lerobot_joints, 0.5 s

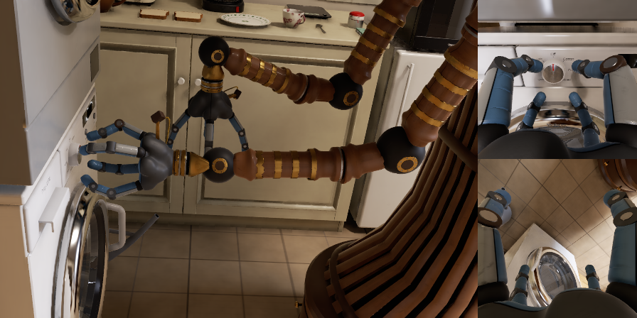R joints 2 14 -14 97 4 -111 -77, 623 -148 662, 0 0 -100, 0 100 0, 195, tips 0 -110 179, 109 0 179, 0 109 179, -109 0 179. L joints -54 15 57 78 -39 4 161, 886 147 767, 100 0 0, 0 -71 71, 77, tips 0 49 179, 48 0 179, 0 -48 179, -49 0 179. Torso joints 280. Camera 667 1180 1308, -9 -89 -45, -99 6 9
{"right_j1.pos": 2.0, "right_j2.pos": 14.4, "right_j3.pos": -14.2, "right_j4.pos": 97.5, "right_j5.pos": 3.7, "right_j6.pos": -111.3, "right_j7.pos": -76.9, "right_grip.pos": 100, "right_thumb_x.pos": 0.0, "right_thumb_y.pos": -109.6, "right_thumb_z.pos": 178.9, "right_index_x.pos": 109.4, "right_index_y.pos": 0.0, "right_index_z.pos": 179.0, "right_middle_x.pos": 0.0, "right_middle_y.pos": 109.4, "right_middle_z.pos": 179.0, "right_ring_x.pos": -109.4, "right_ring_y.pos": 0.0, "right_ring_z.pos": 179.0, "left_j1.pos": -54.0, "left_j2.pos": 15.4, "left_j3.pos": 57.2, "left_j4.pos": 78.2, "left_j5.pos": -39.0, "left_j6.pos": 3.7, "left_j7.pos": 161.0, "left_grip.pos": 40, "left_thumb_x.pos": 0.0, "left_thumb_y.pos": 48.5, "left_thumb_z.pos": 178.9, "left_index_x.pos": 48.5, "left_index_y.pos": 0.0, "left_index_z.pos": 178.7, "left_middle_x.pos": -0.1, "left_middle_y.pos": -48.4, "left_middle_z.pos": 178.8, "left_ring_x.pos": -48.7, "left_ring_y.pos": 0.0, "left_ring_z.pos": 178.6, "t1.pos": 280.3}

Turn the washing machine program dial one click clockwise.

{"right_j1.pos": 2.0, "right_j2.pos": 14.4, "right_j3.pos": -14.2, "right_j4.pos": 97.4, "right_j5.pos": 3.7, "right_j6.pos": -111.2, "right_j7.pos": -76.9, "right_grip.pos": 100, "right_thumb_x.pos": 0.0, "right_thumb_y.pos": -109.6, "right_thumb_z.pos": 178.9, "right_index_x.pos": 109.4, "right_index_y.pos": 0.0, "right_index_z.pos": 179.0, "right_middle_x.pos": 0.0, "right_middle_y.pos": 109.4, "right_middle_z.pos": 179.0, "right_ring_x.pos": -109.4, "right_ring_y.pos": 0.0, "right_ring_z.pos": 179.0, "left_j1.pos": -46.8, "left_j2.pos": 15.3, "left_j3.pos": 49.2, "left_j4.pos": 77.5, "left_j5.pos": -36.4, "left_j6.pos": 2.7, "left_j7.pos": 159.9, "left_grip.pos": 37, "left_thumb_x.pos": 0.0, "left_thumb_y.pos": 44.6, "left_thumb_z.pos": 178.9, "left_index_x.pos": 45.0, "left_index_y.pos": 0.0, "left_index_z.pos": 178.7, "left_middle_x.pos": -0.2, "left_middle_y.pos": -44.3, "left_middle_z.pos": 178.7, "left_ring_x.pos": -45.7, "left_ring_y.pos": 0.0, "left_ring_z.pos": 178.6, "t1.pos": 280.8}
